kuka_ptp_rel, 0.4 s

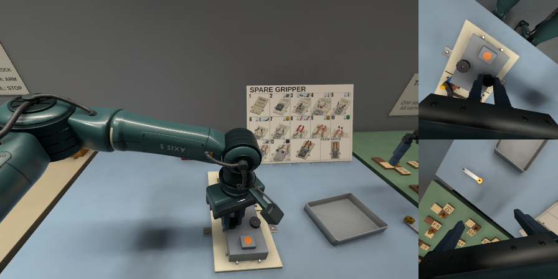R joints 91 77 -77 68 -95 102 -155, 425 -598 132, 0 0 -100, 58 82 0, 110. L joints 100 3 -99 100 -82 80 -65, 346 -71 64, 0 0 -100, -33 95 0, 23. Torso joints 296. Base. Camera 118 -5 444, 84 -5 -54, -6 -100 0

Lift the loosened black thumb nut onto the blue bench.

R: PTP_REL {A1 0.19, A2 -0.08, A3 0.08, A4 -0.09, A5 -0.09, A6 0.26, A7 -0.02}
L: PTP_REL {A1 3.18, A2 -0.56, A3 -2.62, A4 0.09, A5 2.62, A6 -2.90, A7 45.53}
L: GRIP(0.0)
SET_torso({t1 -1.6})
